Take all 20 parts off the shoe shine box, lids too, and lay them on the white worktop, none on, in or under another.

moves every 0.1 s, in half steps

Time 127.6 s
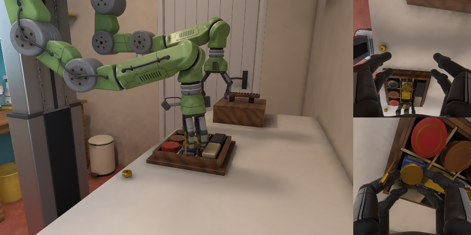C516 R513568427510599500487501599042t519471647i518529647m482517647r482482647e431519435 L539545501500600501596500472079t519548646i518452647m482452647r482548646e464493520

Rm500495500r500505500
Rm500495500r500505500
Rm500495500r500505500
Rm500495500r500505500
Rm500495500r500505500
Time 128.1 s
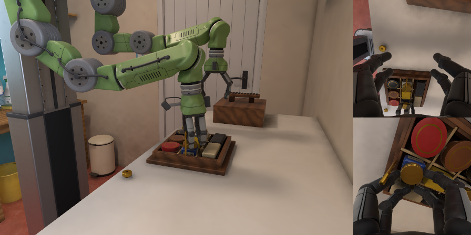C516 R513568427510599500487501599042t519471647i518529647m482509647r482490647e431519435 L539545501500600501596500472079t519548646i518452647m482452647r482548646e464493520

Rm500495500r500505500
Rt500505499i500493498m500494497r500506497
Rt500515496i500479494m500482490r500518490
Rt500523492i500469488m500472482r500528482
Rt500523491i500467487m500471481r500529481
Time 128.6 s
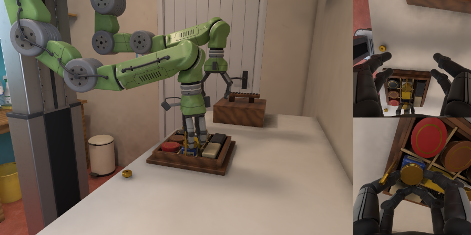C516 R513568427510599500487501599036t519474646i518527646m482505645r482495645e431519435 L539545501500600501596500472079t519548646i518452647m482452647r482548646e464493520

hold
Rt500515495i500474491m500479488r500521488
Rt500508498i500483495m500487494r500513494
hold
hold
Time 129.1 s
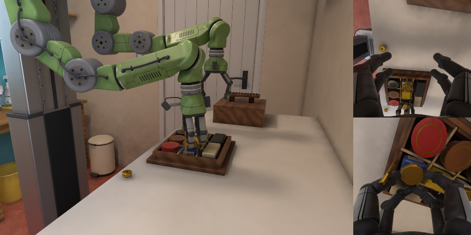C516 R513568427510599500487501599037t519474646i518527646m482505646r482494646e431519435 L539545501500600501596500472079t519548646i518452647m482452647r482548646e464493520

hold
R496500502500494500500
R496500502500488500500
R496500502500486500500
R498498501500486500500
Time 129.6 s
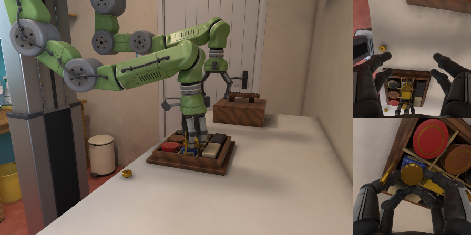C516 R513568427510599501481501598037t519474646i518527646m482505646r482494646e431519435 L539545501500600501596500472079t519548646i518452647m482452647r482548646e464493520

R498498501500486500500t500511498i500482495m500485493r500515493
R498498501500486500500t500513496i500479493m500482490r500518490
R496498502500486500500t500511497i500482494m500485492r500515492
R496498502500486500500t499513496i500478493m500482490r500518491
R496498502500486500500t499515495i500475491m500479488r500521488
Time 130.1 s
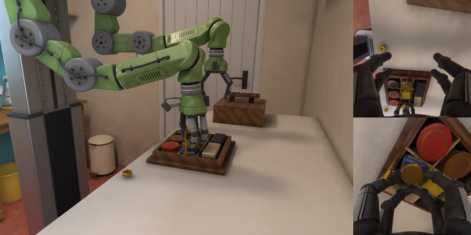C516 R513568428510599502469501595037t519475646i518527646m482505646r482495646e431519435 L539545501500600501596500472079t519548646i518452647m482452647r482548646e464493520

R498498501500484500500t499517494i500472489m500476486r500524486
R499498503499484498500t500519493i500468487m500473484r500526484
R500498500499486498500t500517494i500471489m500476486r500523486
R500496500500486500500t500519493i500468487m500474484r500526484
R498498501500484500500t499521493i500465485m500471482r500529482
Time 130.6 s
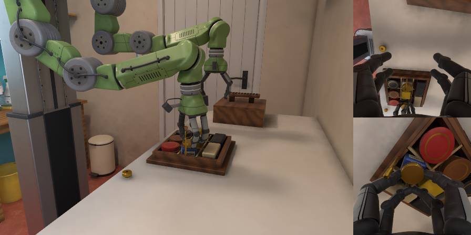C516 R513568428510599504457501590036t519476646i518528647m482505645r482495645e431518434 L539545501500600501596500472079t519548646i518452647m482452647r482548646e464493520

R497496499500484500500 L497498499
R497498499500484500500t499520493
R499498498499484498500
R498498501499484498500t500521492i500465486
R499498498497488499500
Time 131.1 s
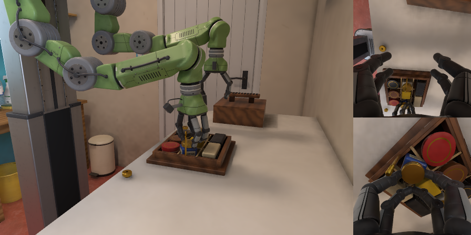C516 R512568429509599505446500584036t519476646i518528647m482505645r482495645e431518434 L538545501500600501596500472079t519548646i518452647m482452647r482548646e464493520

R499498498498492501500
R498498496500494500500
R497500497499494498500
R497498499500500500500
hold
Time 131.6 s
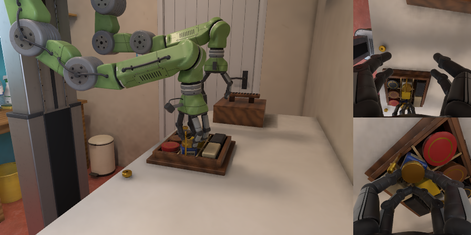C516 R513568429509599506444500583037t521476646i518528647m482505645r482495645e431518434 L539545501500600501596500472079t519548646i518452647m482452647r482548646e464493520

R496500500
hold
hold
hold
hold
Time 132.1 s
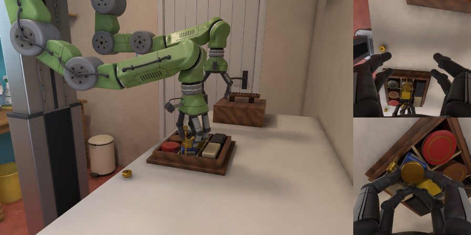C516 R513568429509599506445500584038t521474647i518529647m482505645r482495645e431518434 L539545501500600501596500472079t519548646i518452647m482452647r482548646e464493520

R495498498500502500500
R495496498500508500500
R495496498498506501500
R496496500
hold
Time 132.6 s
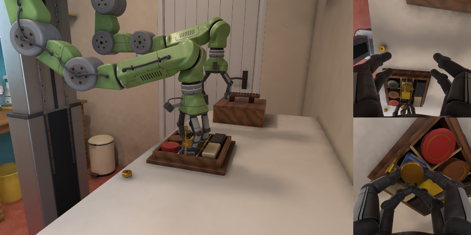C516 R513568429509599505451500587038t521474647i518528647m482505645r482495645e431518434 L539545501500600501596500472079t519548646i518452647m482452647r482548646e464493520

R494496500500494500500
R494496500
hold
hold
hold
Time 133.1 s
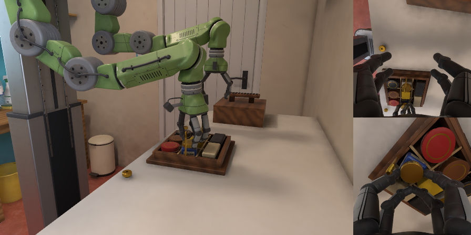C516 R513568428510599505452500588039t522473647i518528647m482505645r482495645e431518434 L539545501500600501596500472079t519548646i518452647m482452647r482548646e464493520

hold
hold
hold
hold
R494500502500498500500
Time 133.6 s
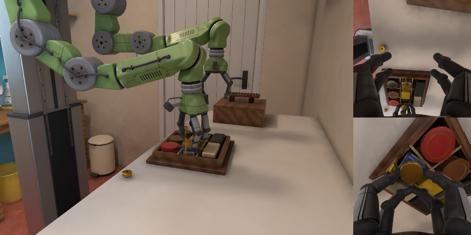C516 R513567428510599505452500588040t522472647i518529648m482505645r482495645e431518434 L539545501500600501596500472079t519548646i518452647m482452647r482548646e464493520

R496502502500504500500
R496502502500506500500
R496504502501506502500
R496504502501504502500
hold
